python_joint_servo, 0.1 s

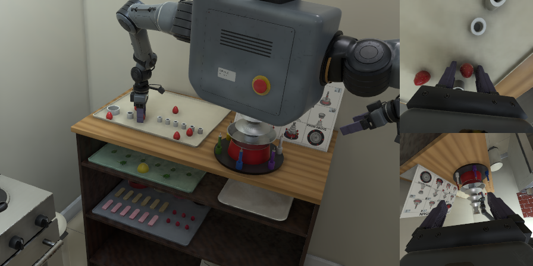R joints -53 116 18 126 -8 21 60, 376 -182 269, 7 76 -64, -100 9 0, 94. L joints 68 75 -125 64 -36 16 -148, 304 682 18, 0 -1 -100, -84 -55 1, 46. Torso joints 609. Base. Camera -896 -429 861, 73 48 -49, 58 -81 7
right.servo_j([-0.922, 2.031, 0.320, 2.195, -0.145, 0.367, 1.044])
right.gripper.move(0.094)
left.servo_j([1.195, 1.304, -2.174, 1.112, -0.632, 0.287, -2.577])
left.gripper.move(0.046)
torso.move(0.609)
base.move(0.000, 0.000, 0.000)

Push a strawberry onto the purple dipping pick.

left.gripper.move(0.040)
